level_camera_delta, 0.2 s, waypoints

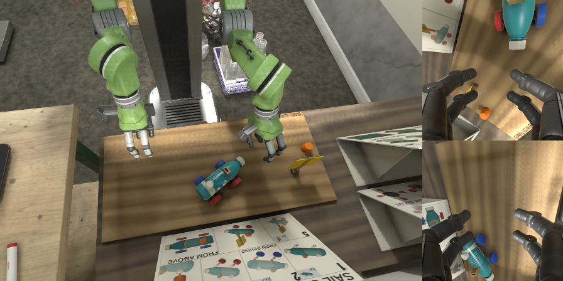R -166 578 245, 6 94 -34, -13 34 93, 60, tips 18 -38 147, 18 38 146, -18 38 146, -18 -38 147. L 188 592 242, 19 94 -27, -53 33 78, 47, tips 19 32 146, 18 -31 146, -18 -30 146, -18 30 146. Base. Camera 740, 4 91 41, 100 -5 0

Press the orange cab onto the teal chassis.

R500500500500500500501t500500500i500500500m500500500r500500500 L551490514508503505502t500501500i500497500m500497500r500503500 B500500500
